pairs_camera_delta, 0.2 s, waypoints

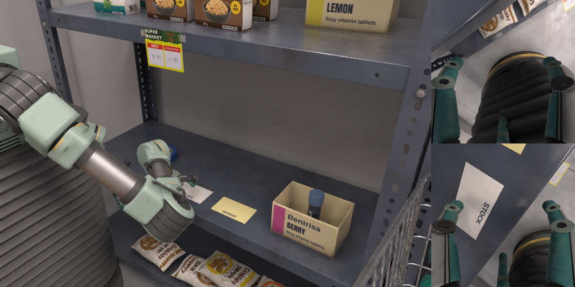R -123 192 1203, 22 68 71, -55 68 -49, 142, tips 0 -82 147, 71 41 147, -71 41 147. L -372 184 1243, 1 87 49, 82 27 -51, 142, tips 0 82 147, 71 -41 147, -71 -41 147. Camera 1207, -2 -87 -49

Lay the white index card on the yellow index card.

R: position x=+2 y=-1 z=+3 rotation rx=+0.1 ry=-0.4 rz=-0.3 index index_x=+0 index_y=+0 index_z=+0 | L: position x=+0 y=+0 z=+0 rotation rx=+0.0 ry=+0.0 rz=-0.1
